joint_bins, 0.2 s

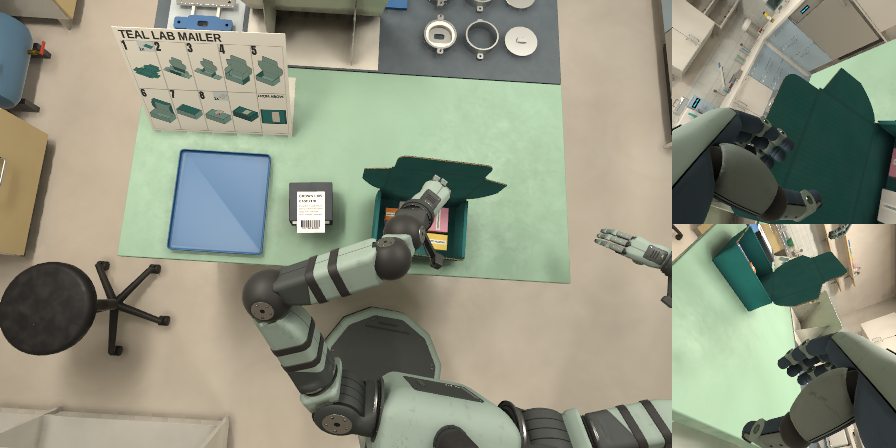R joints 138 60 7 69 -24 -66 -97, 528 -410 999, 32 24 -92, 20 93 31, 58, tips 12 6 105, 17 76 106, 3 78 105, -11 78 102. L joints 130 39 90 104 69 -5 -47, 513 91 1154, 18 -7 -98, -85 50 -19, 42, tips 13 -12 105, 18 -66 106, 3 -66 106, -11 -67 103. Torso joints 688. Base. Camera 284 270 1964, 18 2 -98, 18 -98 1

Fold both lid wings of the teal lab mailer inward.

107 122 153 136 103 128 101 135 128 130 128 128 123 128 128 122 128 128 122 128 143 102 106 85 129 128 140 85 128 124 128 128 129 128 128 129 128 128 131 128 127 128 128 128
